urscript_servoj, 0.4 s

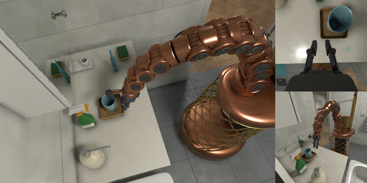R joints 13 12 -10 20 23 14 -14, 699 -32 961, 35 0 -93, 0 -100 0, 26. Torso joints 580. Camera 666 369 1802, -5 -48 -88, -97 24 -7
servoj([0.2351, 0.2119, -0.1674, 0.3531, 0.3963, 0.2433, -0.2357])
rq_move(186)
set_torso([0.580])

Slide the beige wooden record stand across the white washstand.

servoj([0.2319, 0.2438, -0.1765, 0.3453, 0.3954, 0.2206, -0.2165])
